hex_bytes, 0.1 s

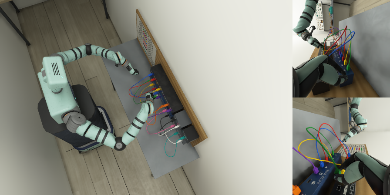R 84 1484 559, 57 77 29, -43 -2 90, 3, tips 12 28 104, 13 49 105, 6 38 52. L -36 1553 792, 65 72 23, -41 7 91, 0, tips 13 -32 104, 14 -44 105, 5 -36 62. Base. Camera 2576, 2 94 35, 100 -2 0

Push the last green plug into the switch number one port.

7B17EF852800800800FFF8008008008008008008008008007ED7D16EC800800800FFF80D7BF7E880D8427E6800800800800800800
